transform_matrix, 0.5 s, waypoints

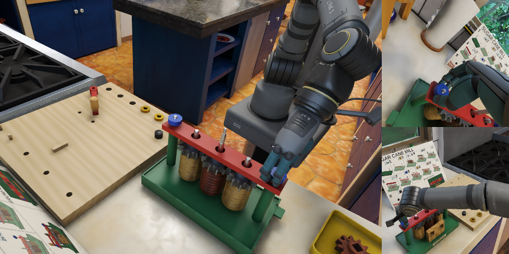R 502 206 159, 1 0 -100, 99 -12 1, 21, tips 13 21 104, 19 53 105, 3 55 105. Base. Camera 846 267 471, -63 -48 -61, -67 74 11
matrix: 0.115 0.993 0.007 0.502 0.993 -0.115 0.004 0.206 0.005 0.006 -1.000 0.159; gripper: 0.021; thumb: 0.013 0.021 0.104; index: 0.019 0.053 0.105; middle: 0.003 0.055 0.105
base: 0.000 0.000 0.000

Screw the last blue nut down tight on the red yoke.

matrix: 0.168 0.986 0.006 0.502 0.986 -0.168 0.000 0.205 0.001 0.006 -1.000 0.159; gripper: 0.006; thumb: 0.021 0.054 0.090; index: 0.017 0.033 0.096; middle: 0.004 0.043 0.100
